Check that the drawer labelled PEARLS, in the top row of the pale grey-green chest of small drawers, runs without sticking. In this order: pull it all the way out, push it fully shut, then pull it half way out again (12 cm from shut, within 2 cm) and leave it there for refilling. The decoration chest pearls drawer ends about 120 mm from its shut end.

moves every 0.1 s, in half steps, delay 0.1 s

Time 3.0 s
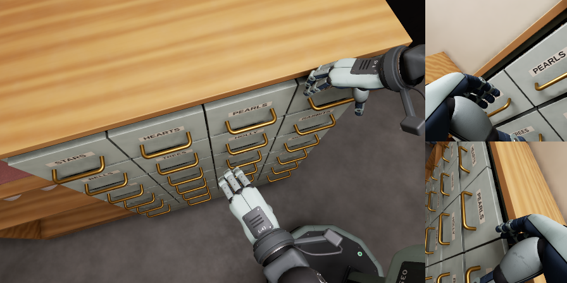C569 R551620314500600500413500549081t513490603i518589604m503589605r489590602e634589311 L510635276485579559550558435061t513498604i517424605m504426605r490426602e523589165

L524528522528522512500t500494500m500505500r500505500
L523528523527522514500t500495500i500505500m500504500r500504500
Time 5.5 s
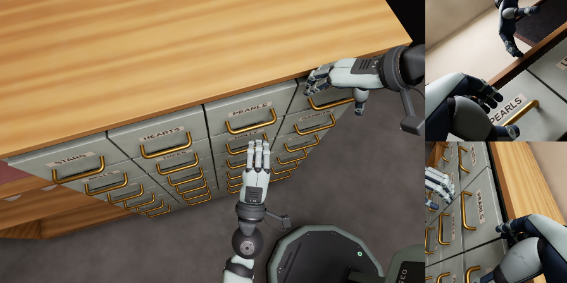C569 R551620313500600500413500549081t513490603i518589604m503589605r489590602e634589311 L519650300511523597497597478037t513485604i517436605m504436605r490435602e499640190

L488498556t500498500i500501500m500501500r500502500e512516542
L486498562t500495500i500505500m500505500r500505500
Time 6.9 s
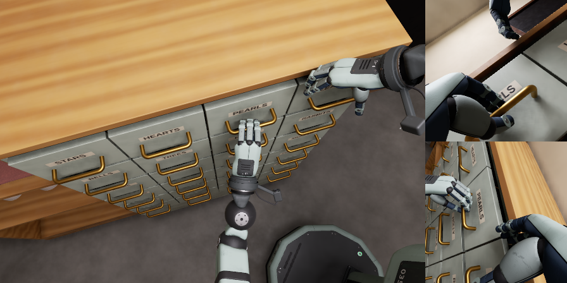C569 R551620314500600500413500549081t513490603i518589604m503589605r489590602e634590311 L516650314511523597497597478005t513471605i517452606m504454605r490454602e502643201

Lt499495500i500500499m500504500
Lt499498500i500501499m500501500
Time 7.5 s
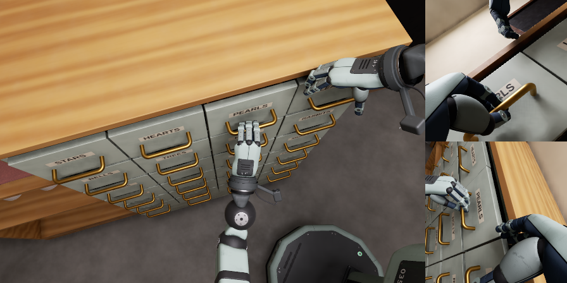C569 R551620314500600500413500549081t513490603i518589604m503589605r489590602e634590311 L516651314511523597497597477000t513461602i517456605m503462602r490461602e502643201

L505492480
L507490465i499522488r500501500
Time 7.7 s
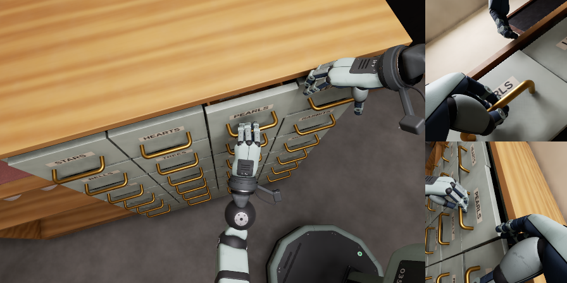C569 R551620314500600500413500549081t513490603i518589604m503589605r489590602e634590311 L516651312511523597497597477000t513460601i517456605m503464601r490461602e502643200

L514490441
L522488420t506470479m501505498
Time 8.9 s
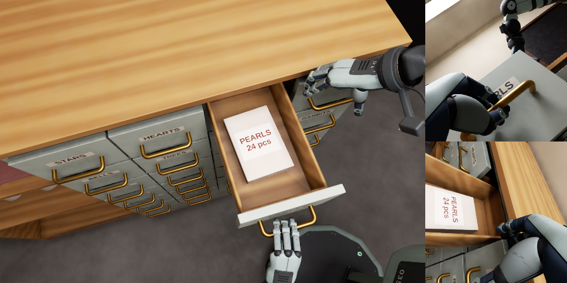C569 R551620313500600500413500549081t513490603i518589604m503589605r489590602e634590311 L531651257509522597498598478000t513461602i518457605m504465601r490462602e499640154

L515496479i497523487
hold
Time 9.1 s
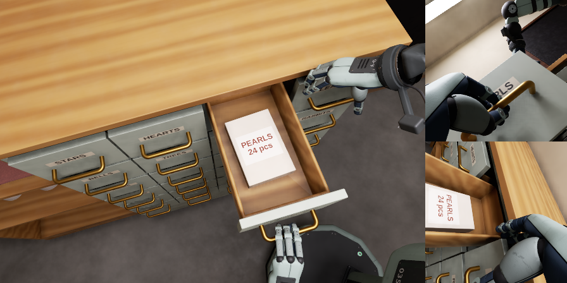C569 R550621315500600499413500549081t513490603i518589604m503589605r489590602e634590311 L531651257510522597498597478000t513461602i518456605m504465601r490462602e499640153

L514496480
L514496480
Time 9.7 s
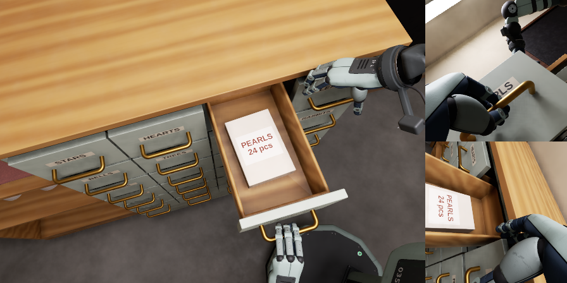C569 R551620313500600500413500549081t513490603i518589604m503589605r489590602e634590311 L531651259510522597498598478000t513460601i518458605m504465601r490462602e498640156

L478498594t506469479
R499502509 L473498619
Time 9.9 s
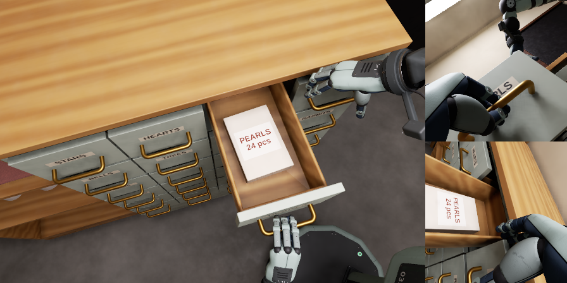C569 R551620313500600500413500549081t513490603i518589604m503589605r489590602e634590311 L528651270511522597497598478000t513460601i518458605m504465601r490462602e497639165

R500502507 L474496624
L476494618i497522487
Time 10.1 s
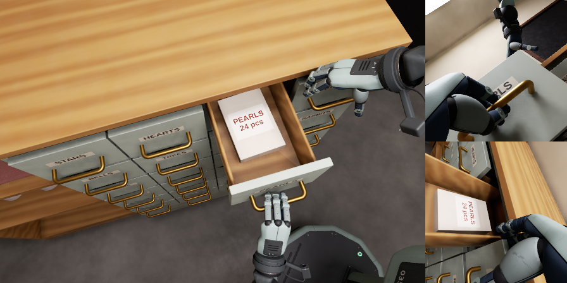C569 R550620314500600500413500549081t513490603i518589604m503589605r489590602e633590311 L525651283511522597497598478000t513460601i518458605m504465602r490462602e497639176

L476492609
L475490608
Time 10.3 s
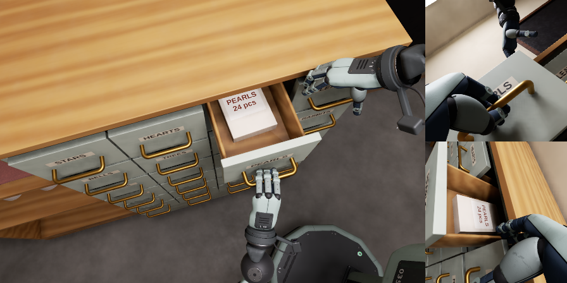C569 R550620314500600500413500549081t513490603i518589604m503589605r489590602e634590311 L522651292511522597497598478000t513460601i518458605m504465602r490462602e498639185

L473492612
R503498499 L477492600
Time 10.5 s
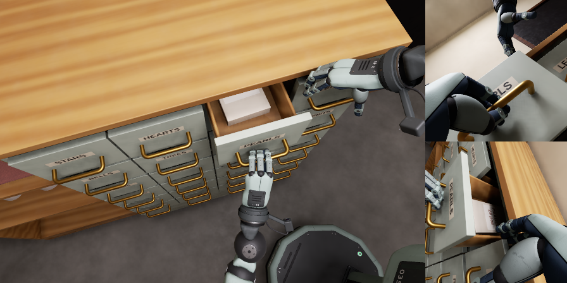C569 R551620313500600500413500549081t513490603i518589604m503589605r489590602e634590311 L519651303511522597497598478000t513460601i518458605m504465602r490462602e500641194

L481492582
L488492556
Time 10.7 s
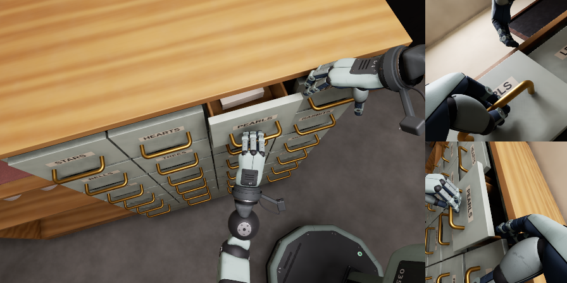C569 R551620314500600500413500549081t513490603i518589604m503589605r489590602e634590311 L517651312511522597497597478000t513460601i518458605m504465602r490462602e502643200

L494490536
L499490518
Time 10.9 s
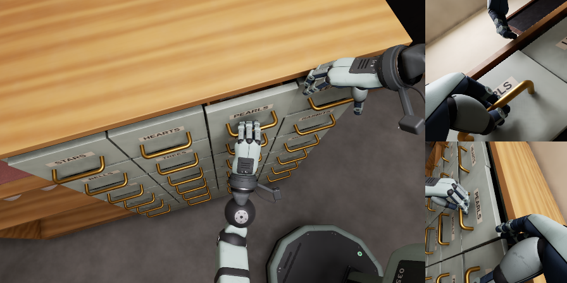C569 R551620314500600500413500549081t513490603i518589604m503589605r489590602e634590311 L516651316511522597497597478000t513460601i518458605m504465602r490462602e504644204

L503490507
hold
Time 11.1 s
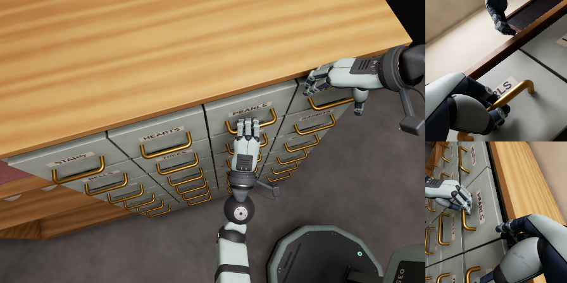C569 R551620313500600500413500549081t513490603i518589604m503589605r489590602e634590311 L516651317511522597497597478000t513460601i518458605m504465602r490463602e504644204

R503500499
L502490504
L507492488
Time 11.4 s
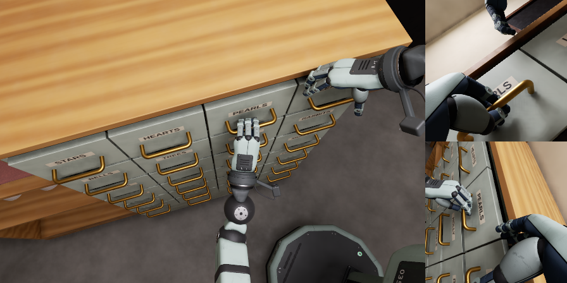C569 R551620313500600500413500549081t513490603i518589604m503589605r489590602e634590311 L516651317511522597497597478000t513460601i518458605m504465601r490463602e504644204

L513492463
L520492432
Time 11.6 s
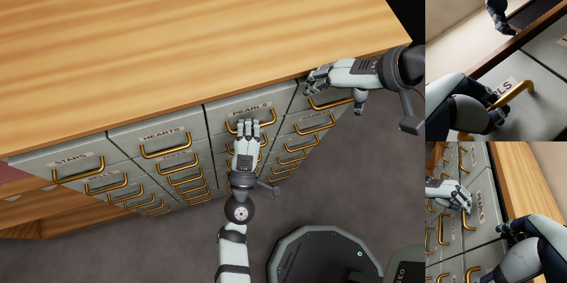C569 R551620314500600500413500549081t513490603i518589604m503589605r489590602e634590311 L516651315510522597497597478000t513460601i518458605m504465602r490462602e503643202

L523490407e476480432
L526492399i497523487
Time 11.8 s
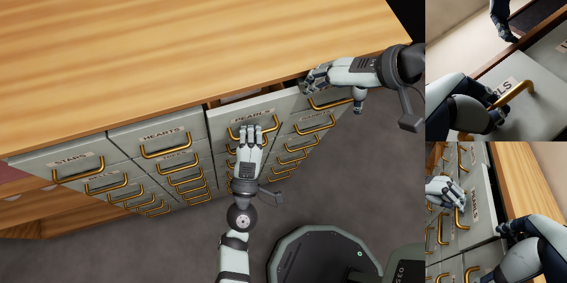C569 R551620314500600500413500549081t513490603i518589604m503589605r489590602e634589311 L519651305510523597497597478000t513460601i518458605m504465601r490462602e500641195

L524494402
L521494419
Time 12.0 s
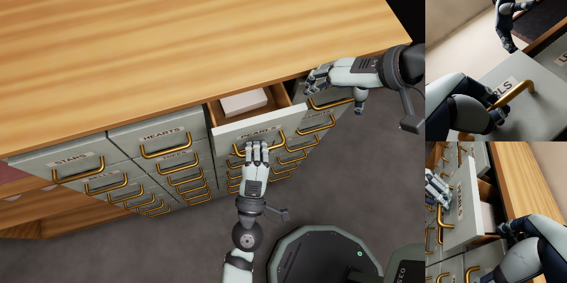C569 R551620313500600500413500549081t513490603i518589604m503589605r489590602e634589311 L521651297510522597497597478000t513460601i518458605m504465601r490462602e498640187

R501498498 L516494442
L509494466
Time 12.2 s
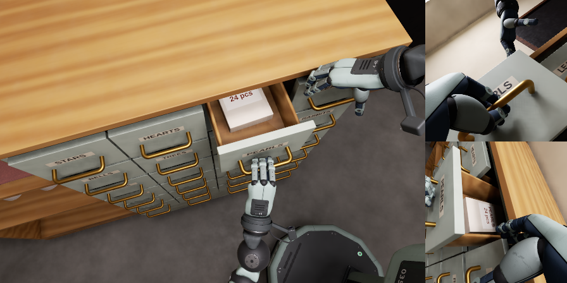C569 R551620313500600500413500549081t513490603i518589604m503589605r489590602e634589311 L523651290510522597497597478000t513460601i518458605m504465601r490462602e497639183

hold
hold
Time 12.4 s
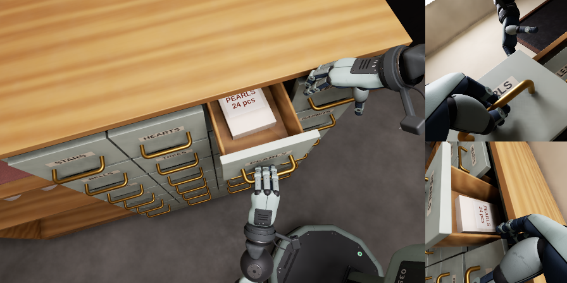C569 R551620314500600500413500549081t513490603i518589604m503589605r489590602e634589311 L523651287510522597498598478000t513460601i518458605m504465601r490462602e497639181

hold
L502496492t504480489i498515493m500503498
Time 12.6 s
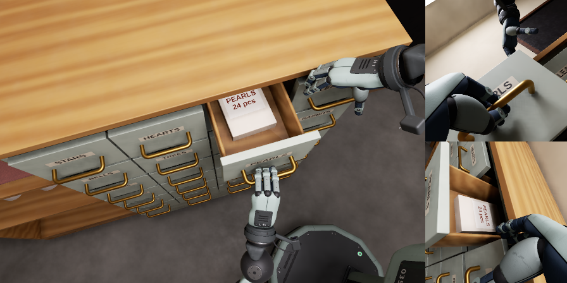C569 R551620314500600500413500549081t513490603i518589604m503589605r489590602e634589311 L523651287510522597497598478000t513460601i518457605m504465601r490462602e497639181

L504496489t501496499i500503499m500501500
Lt499500500i500500499m500499500
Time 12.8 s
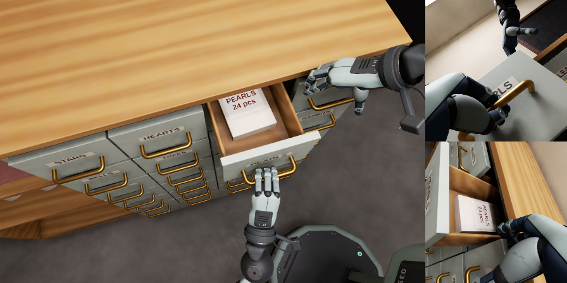C569 R551620314500600500413500549081t513490603i518589604m503589605r489590602e634589311 L524651287510522597497598478000t514461602i518456606m505465602r490462602e497639181

Lt499500499i500500499r500499500
Lt499499499m500498500r500498500
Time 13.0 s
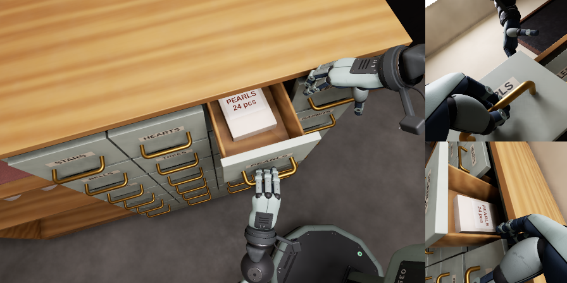C569 R551620314500600500413500549081t513490603i518589604m503589605r489590602e634589311 L524651286510522597497598478000t513463602i519455605m504465601r490462602e497638181

Lt500500499i499500500m500498500r500498500
Lt499503500i500497500m500495501r500495500
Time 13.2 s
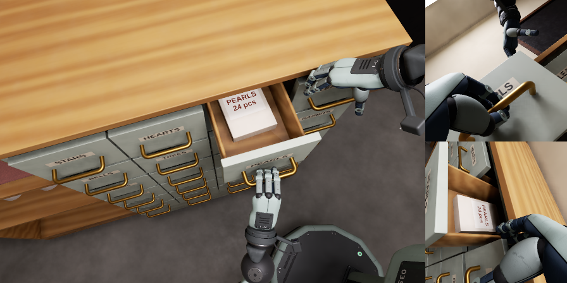C569 R551620314500600500413500549081t513490603i518589604m503589605r489590602e634589311 L524651286511522597497598478000t513463602i518455605m504464601r490460602e497638181

Lt499511501i500493500m499488502r500494499
Lt499516502i500490500m499484503r500485500
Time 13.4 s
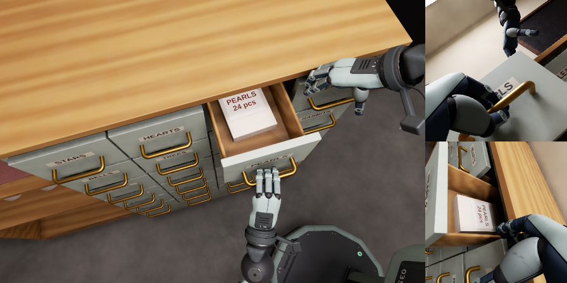C569 R551620314500600500413500549081t513490603i518589604m503589605r489590602e634589311 L524651286511522597497598478002t513468602i518450605m504457602r490456602e497638181

L503500495t499518502i499488500m499482503r500482501
L501498487t500515502i499488500m500484502r500487500
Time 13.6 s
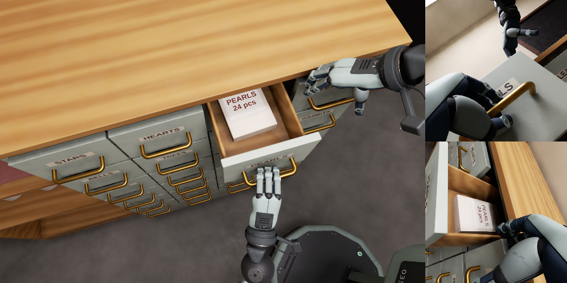C569 R551620313500600500413500549081t513490603i518589604m503589605r489590602e634589311 L524651286511522597497597478017t513477603i518445605m503449604r490448602e497638180

L499494474t500514501i500488500m500484502r500486500
L495490455t500513501i500488500m500486501r500485500
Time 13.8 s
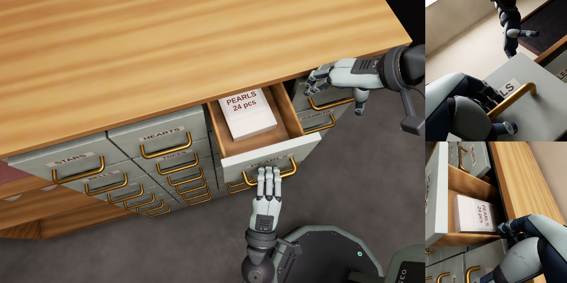C569 R551620314500600500413500549081t513490603i518589604m503589605r489590602e634589311 L524650284511522597497597478034t513485604i518437605m503439605r490440602e497637178

L491486437t500510500i500491500m500489500
L491480422t500505500m500494500
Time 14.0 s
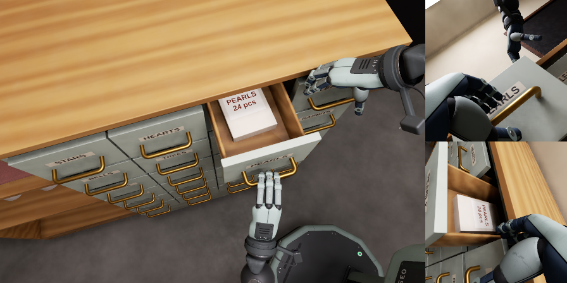C569 R551620314500600500413500549081t513490603i518589604m503589605r489590602e634589311 L522648275510523597497597478051t513493605i518429605m503430605r490429602e497636172

L492478416t500501500
L492482428
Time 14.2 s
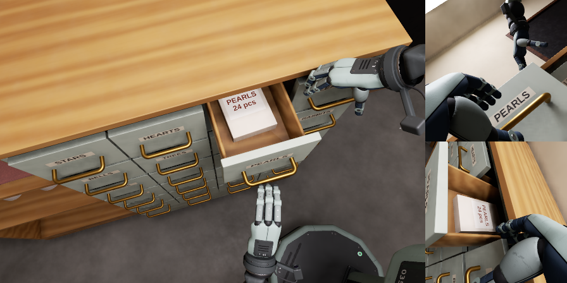C569 R551620313500600500413500549081t513490603i518589604m503589605r489590602e634589311 L522647269510522597497597478053t513494605i518428605m503428605r490428602e498634162

L494488448
L498494473
